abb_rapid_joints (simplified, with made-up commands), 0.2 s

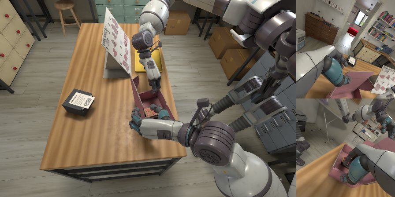R joints 115 66 -105 116 -60 48 120, 560 -186 930, -1 10 -99, -5 99 10, 38, tips 21 29 154, 30 87 155, 6 87 155. L joints 64 44 -30 124 61 -62 80, 680 51 1113, 0 -84 -54, -99 -6 9, 38, tips 21 -29 153, 30 -87 155, 6 -88 154. Torso joints 457. Base. Camera 774 295 1574, -21 -52 -83, -96 29 6
T_ROB_R: MoveAbsJ [115.0,65.9,-105.2,116.4,-59.8,48.0,119.8], v10, fine, tool0;
T_ROB_R: g_MoveTo 37.8;
T_ROB_R: Set_thumb [21.4,29.0,153.6];
T_ROB_R: Set_index [29.6,87.2,154.8];
T_ROB_R: Set_middle [5.7,87.3,154.6];
T_ROB_L: MoveAbsJ [63.9,44.0,-29.9,123.8,60.6,-61.8,80.2], v10, fine, tool0;
T_ROB_L: g_MoveTo 37.9;
T_ROB_L: Set_thumb [21.1,-28.9,153.1];
T_ROB_L: Set_index [29.6,-87.0,154.6];
T_ROB_L: Set_middle [5.9,-87.5,154.4];
Set_torso [457.3];
Set_base [0.0,0.0,0.0];

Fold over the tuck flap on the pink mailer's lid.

T_ROB_R: MoveAbsJ [114.7,65.8,-105.3,116.3,-60.0,47.8,119.6], v10, fine, tool0;
T_ROB_R: Set_thumb [21.6,28.9,153.5];
T_ROB_R: Set_index [29.6,87.4,154.9];
T_ROB_R: Set_middle [5.6,87.1,154.1];
T_ROB_L: MoveAbsJ [63.9,43.6,-30.2,123.8,59.9,-61.8,80.4], v10, fine, tool0;
T_ROB_L: g_MoveTo 38.1;
T_ROB_L: Set_index [29.6,-87.2,154.6];
T_ROB_L: Set_middle [5.8,-86.9,154.4];
Set_base [0.0,-0.1,0.0];
